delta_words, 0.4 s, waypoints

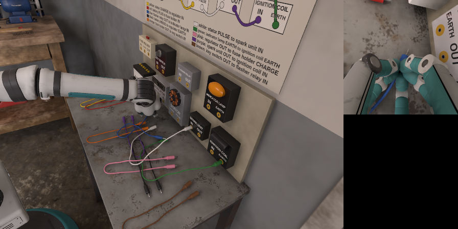R -68 519 752, 2 71 71, 94 22 -24, 6, tips 0 -12 145, 9 -4 144, 7 8 145, -5 10 145, -10 -5 145. Base. Camera 553, 3 59 80, 100 -5 0

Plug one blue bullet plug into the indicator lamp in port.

R left 6 up 17 near 6 cw 4 close 6t500506496i494502496m494493495r504491495l508505495 B500500500
